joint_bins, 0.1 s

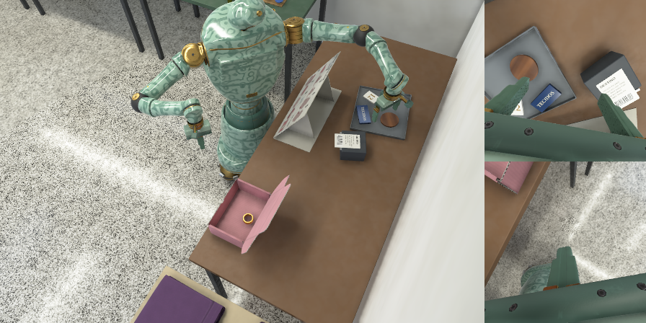R joints 62 66 -43 129 115 -123 95, 447 -310 167, 26 0 -97, 0 -100 1, 0. L joints 117 59 -105 65 134 -111 56, 557 502 201, 0 0 -100, 26 -96 0, 106. Torso joints 259. Base. Camera 1521 -302 1715, -52 8 -85, 27 96 -7

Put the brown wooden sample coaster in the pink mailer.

129 127 127 128 128 127 129 0 128 128 128 127 128 128 127 246 128 119 141 128
